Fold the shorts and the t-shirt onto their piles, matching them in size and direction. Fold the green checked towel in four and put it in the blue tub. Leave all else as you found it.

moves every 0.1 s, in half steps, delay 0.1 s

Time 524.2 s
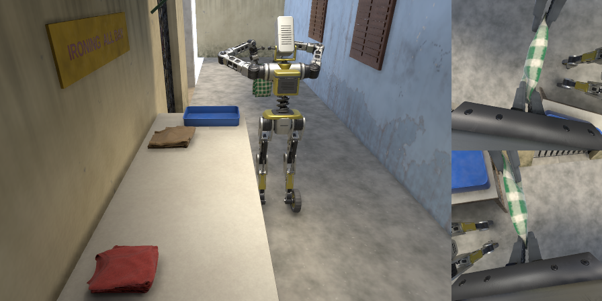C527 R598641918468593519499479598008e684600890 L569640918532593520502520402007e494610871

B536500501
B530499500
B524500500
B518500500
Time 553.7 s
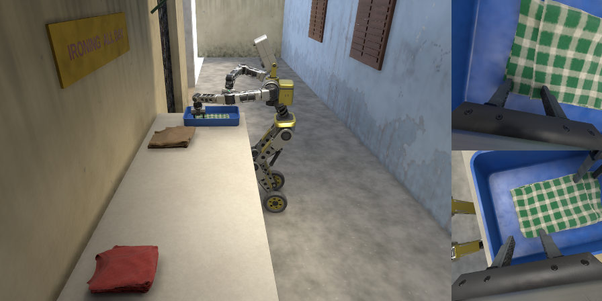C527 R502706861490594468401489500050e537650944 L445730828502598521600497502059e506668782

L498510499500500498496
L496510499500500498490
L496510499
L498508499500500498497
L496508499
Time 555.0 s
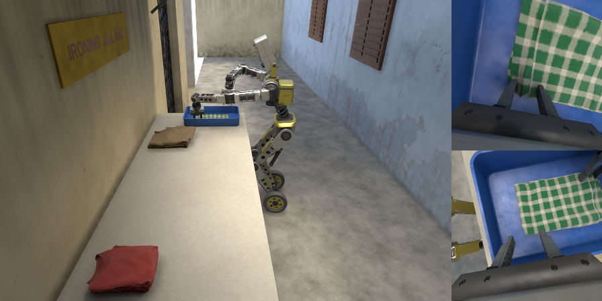C527 R502706860490594468401489500050e537650944 L442730827503598521600497502041e506668787

L498488500
L498484500
L498482500
L498486500
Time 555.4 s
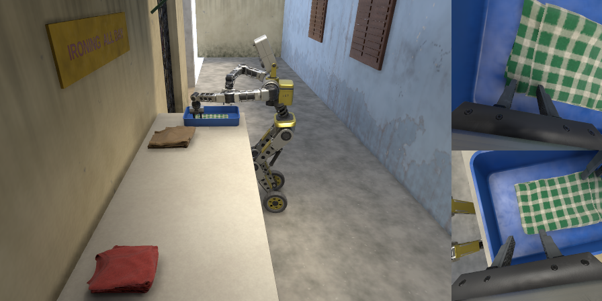C527 R502706860490594468401489500050e537650944 L442727827503598521600496502041e506667787

L498490500
hold
hold
hold
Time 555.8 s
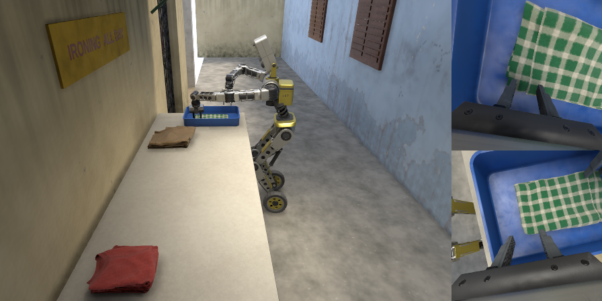C527 R502706860490594468401489500050e537650944 L441726827503598521600496502041e506666788

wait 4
R500500498 L501502498 B500500499
R499500496500498500500 L502502493500498500500 B500500496
R499500494 L502500489 B501500492
R501500494500498500500 L501500487500498500500 B501500489
R500500490 L503500485500496500500 B501500485
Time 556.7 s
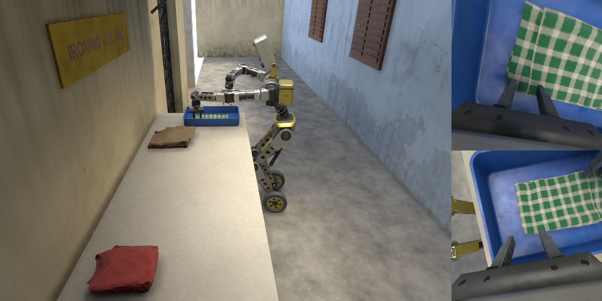C527 R502706861490594468401489501050e538650944 L441726828503598521600496501041e504666787

R501500485500496500500 L505500478 B501500482
R500500482500494500500 L506500472500496500500 B501500481
R497500480500494500500 L504500466500494500500 B501500480
R497500478500494500500 L503500462500492500500 B501500479
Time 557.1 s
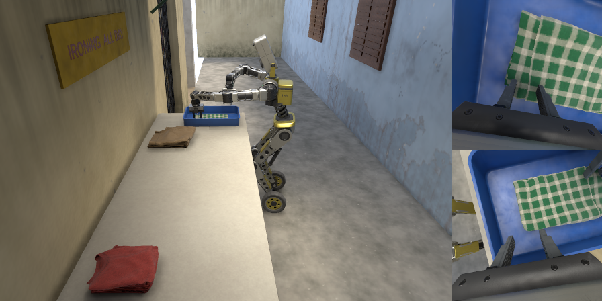C527 R502706863489594468401489503050e541650945 L441726832504598521600496499041e501666784

R498500476500492500500 L505500460500492500500 B502500480
R498502476500492500500 L505500460500492500500 B502500481
R496502476500494500500 L503500460500494498500 B501500484
R496500476498494500500 L504500464500494498500 B500500486
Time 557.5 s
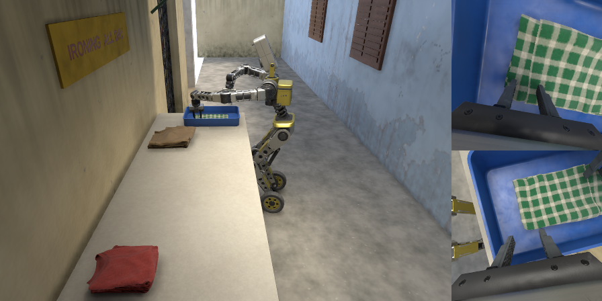C527 R503706864489594468401489503050e543651944 L441726833504598521600496499041e498666781

R497498480498494500500 L505500468500494500500 B500500490
R496500484500494500500 L504500472 B501500494
R497500486 L503500477500496500500
R497500488500496500500 L500500482500496500500
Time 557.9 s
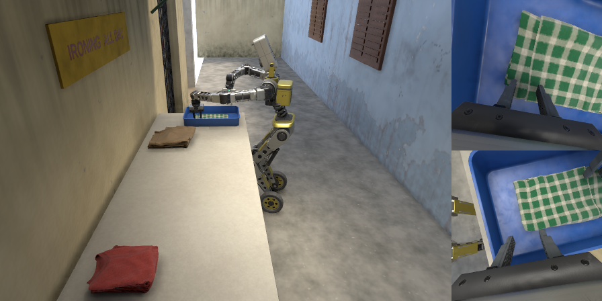C527 R502706862489594468401489502050e543651943 L441726830504598521600496500041e497665776

R498500492 L501500485e503492487
R499500496 L501500494500498500500
R500500498
hold
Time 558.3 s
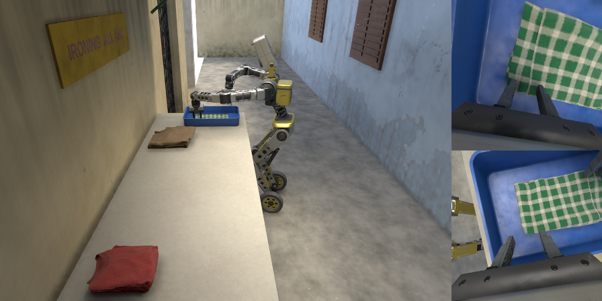C527 R502706861490594468401489500050e542651942 L441726828503598521600496502041e497664774

hold
L499500502
L498500507498500499495
L496502509495500497500
L493504512493500498493
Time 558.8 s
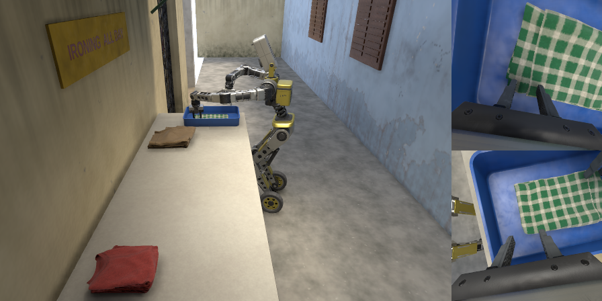C527 R502706861490594468401489500050e542651942 L441726829504598520600495502036e497664777

L493508512493500496500
L495512512493502496500
L498516507
L499516502498500500500
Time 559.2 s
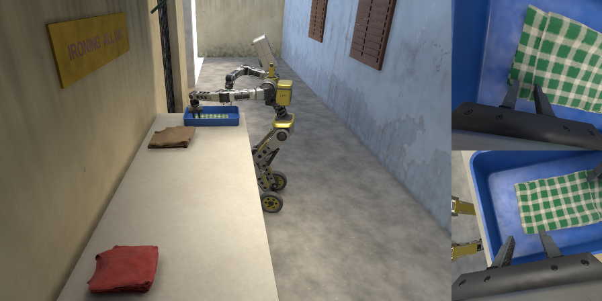C527 R502706861490594468401489500050e542651942 L440728831507599515600493502030e496665784

L498512500
L500508502
L500506500
hold
